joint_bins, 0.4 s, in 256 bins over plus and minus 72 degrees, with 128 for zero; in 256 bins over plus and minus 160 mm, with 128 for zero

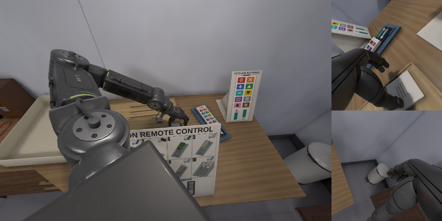R joints 122 49 -98 114 83 -81 66, 504 -160 380, 0 0 -100, 100 0 0, 81, tips 13 -10 103, 18 89 104, 3 89 105, -11 90 102, -24 88 86. L joints 78 93 -113 125 61 -25 11, 373 327 55, 1 0 -100, -85 53 0, 62, tips 13 -3 105, 20 -78 105, 5 -77 105, -8 -34 55, -17 -33 50. Torso joints 693. Base. Head 53 49. Camera 99 63 600, 39 52 -76, 80 -61 0

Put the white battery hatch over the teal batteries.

128 128 128 128 128 128 128 255 128 128 128 128 128 128 128 128 128 128 128 128 128 128 128 128 128 128 128 128 128 128 204 128 130 128 128 129 128 128 126 128 128 128 128 128 128 128 128 128 128 128 128 128
